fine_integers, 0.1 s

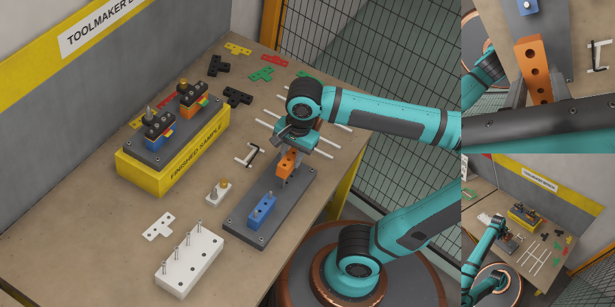R 330 58 152, 0 1 -100, 99 -15 0, 31. Camera 147 1043 1292, 22 -62 -76, -91 -41 7
33025,5821,15236,-23780,-20368,-160,3133

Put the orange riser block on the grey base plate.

32761,2614,14719,-23869,-20417,-42,32
